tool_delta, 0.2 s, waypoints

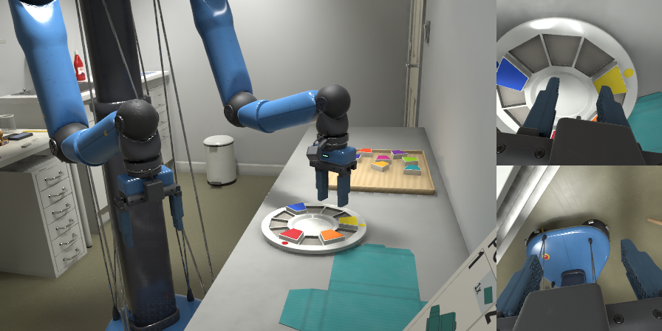R -211 386 767, 0 100 0, -83 0 -55, 94. L 171 405 923, 0 100 0, 68 0 -73, 46. Camera 474, -2 32 95, 100 6 0

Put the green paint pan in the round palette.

R500500500 L530480502500500481509
